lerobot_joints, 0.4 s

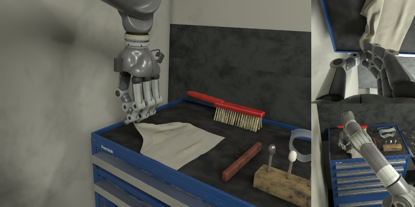R joints 45 54 -44 69 15 84 69, 327 -629 1058, 6 1 -100, -100 4 -6, 0, tips 0 -8 174, 30 9 176, 0 14 178, -30 7 176. Torso joints 843. Camera -162 -140 1321, 61 -72 -32, -76 -65 1
{"j1.pos": 45.0, "j2.pos": 53.8, "j3.pos": -43.5, "j4.pos": 68.8, "j5.pos": 15.2, "j6.pos": 84.4, "j7.pos": 68.8, "grip.pos": 0, "thumb_x.pos": 0.0, "thumb_y.pos": -8.3, "thumb_z.pos": 173.9, "index_x.pos": 30.3, "index_y.pos": 8.6, "index_z.pos": 176.4, "middle_x.pos": 0.0, "middle_y.pos": 13.7, "middle_z.pos": 178.3, "ring_x.pos": -30.3, "ring_y.pos": 7.3, "ring_z.pos": 176.5, "t1.pos": 842.6}

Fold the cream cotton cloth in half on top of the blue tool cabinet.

{"j1.pos": 53.0, "j2.pos": 47.4, "j3.pos": -40.1, "j4.pos": 80.2, "j5.pos": 26.3, "j6.pos": 79.7, "j7.pos": 61.7, "grip.pos": 0, "thumb_x.pos": 0.0, "thumb_y.pos": -4.7, "thumb_z.pos": 172.5, "index_x.pos": 30.3, "index_y.pos": 8.6, "index_z.pos": 176.5, "middle_x.pos": 0.0, "middle_y.pos": 7.8, "middle_z.pos": 176.3, "ring_x.pos": -30.3, "ring_y.pos": 7.7, "ring_z.pos": 176.5, "t1.pos": 842.6}
